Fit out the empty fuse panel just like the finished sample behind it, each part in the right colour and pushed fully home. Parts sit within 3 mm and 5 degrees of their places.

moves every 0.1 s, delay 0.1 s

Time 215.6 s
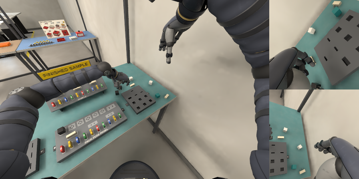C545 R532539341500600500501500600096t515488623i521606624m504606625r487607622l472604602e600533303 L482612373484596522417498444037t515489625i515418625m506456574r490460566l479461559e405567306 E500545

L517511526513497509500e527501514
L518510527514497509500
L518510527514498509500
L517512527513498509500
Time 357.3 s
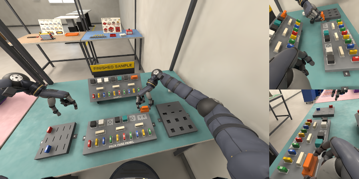C545 R515616323512569429401501484029t515517624i515576625m507545562r490543556l478542551e584587306 L413603314520591463413500452042t515492624i515414625m506456574r490460566l478461559e364557246 E500545

R493515491
R498512497
R500507500
hold
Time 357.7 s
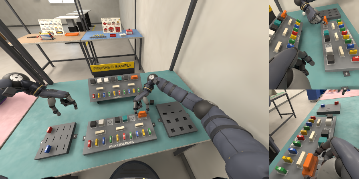C545 R513621321514568428402501482029t515517624i515576625m507545562r490543556l478542551e582589305 L413603314520591463413500452042t515492624i515414625m506456574r490460566l478461559e364557246 E500545

hold
R501502501501500501500
R501503501
R501504501
R501504501501500500500
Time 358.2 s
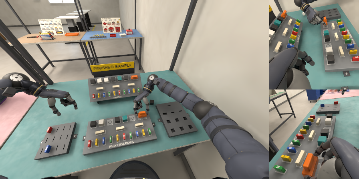C545 R513622321514569429402501482029t515517624i515576625m507545562r490543556l478542551e582590305 L413603314520591463413500452042t515492624i515414625m506456574r490460566l478461559e364557246 E500545

hold
Rt503518497
hold
hold
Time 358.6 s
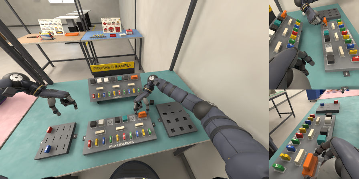C545 R513623321514570430402501482029t516517624i515576625m507545562r490543556l478542551e582590305 L413603314520591463413500452042t515492624i515414625m506456574r490460566l478461559e364557246 E500545

R500500500499500500500
hold
R500501500
R500501500
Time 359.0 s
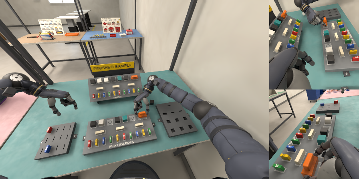C545 R513623321514569429402501482029t516517624i515576625m507545562r490543556l478542551e582590305 L413603314520591463413500452042t515492624i515414625m506456574r490460566l478461559e364557246 E500545

R500502500
R500502500
R500502500
R501502500
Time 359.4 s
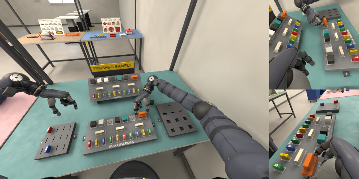C545 R513624321514569429402501482029t516517624i515576625m507545562r490543556l478542551e582590305 L413603314520591463413500452042t515492624i515414625m506456574r490460566l478461559e364557246 E500545

hold
Rt500518497
hold
hold
